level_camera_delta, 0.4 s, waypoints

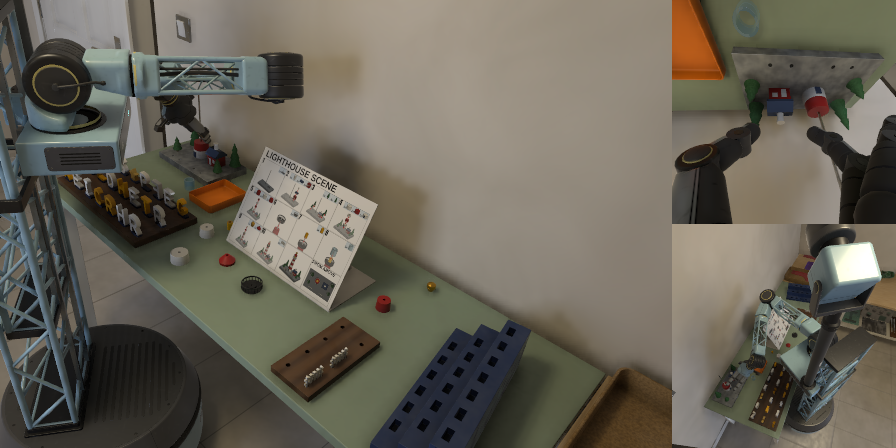R -406 782 1740, 31 81 50, -75 -11 65, 63, tips 0 -44 175, 30 125 157, 0 42 178, -30 121 160. Base. Camera 951, 4 54 84, 100 -8 0

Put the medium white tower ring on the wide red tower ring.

R518508416499565499501t500500500i500499501m500500500r500504496
